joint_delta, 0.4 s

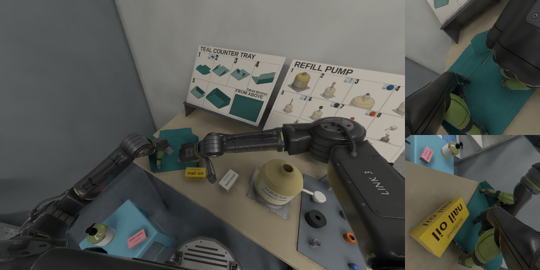R joints 88 10 -110 97 56 -35 -7, 454 113 821, 53 0 -85, -19 97 -12, 51, tips 15 1 124, 13 91 126, 7 43 74, -10 40 66, -21 39 59. L joints 19 44 -25 121 30 -82 35, 452 241 812, -1 0 -100, -100 5 1, 73, tips 14 12 122, 15 -108 123, 6 -44 75, -10 -40 67, -22 -39 60. Torso joints 368. Base. Head 8 45. Camera 97 10 1339, 70 10 -71, 14 -99 0

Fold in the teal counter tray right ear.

R500490490487513492492502t499500500i508505500m500500500r500500500l500500500 L478499495496479526505485t506495501i501505502m500500500r500500500l500500500 T499 B500500500 E499500
